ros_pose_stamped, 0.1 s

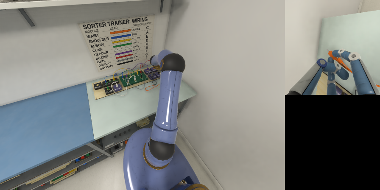R 458 -387 102, -28 -61 -74, 31 67 -67, 18, tips 0 28 99, 11 1 143, -11 1 143. Base. Camera 9 117 653, 57 -28 -77, -44 -90 0
pose: {position: {x: 0.4583, y: -0.3874, z: 0.1020}, orientation: {x: -0.202, y: -0.911, z: 0.352, w: 0.076}}
gripper: {position: 0.0179}
thumb: {thumb_x: 0.0000, thumb_y: 0.0279, thumb_z: 0.0994}
index: {index_x: 0.0113, index_y: 0.0015, index_z: 0.1429}
middle: {middle_x: -0.0114, middle_y: 0.0012, middle_z: 0.1435}
base: {forward: 0.0000, left: 0.0000, turn_left: 0.000}

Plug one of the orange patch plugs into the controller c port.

pose: {position: {x: 0.4599, y: -0.3810, z: 0.1476}, orientation: {x: -0.232, y: -0.929, z: 0.281, w: 0.069}}
gripper: {position: 0.0032}
thumb: {thumb_x: 0.0000, thumb_y: 0.0280, thumb_z: 0.0994}
index: {index_x: -0.0015, index_y: 0.0001, index_z: 0.1362}
middle: {middle_x: 0.0017, middle_y: 0.0002, middle_z: 0.1374}
base: {forward: 0.0000, left: -0.0001, turn_left: 0.000}
